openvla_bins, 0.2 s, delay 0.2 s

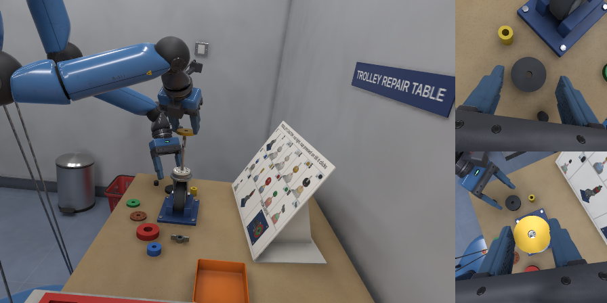R -111 -67 834, 2 60 80, 97 18 -16, 47. L -191 76 1066, 25 96 -15, -79 11 -61, 70. Base. Camera 499, 12 -94 -33

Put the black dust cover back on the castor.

127 131 126 128 128 128 101 132 142 127 128 128 128 189 128 128 128
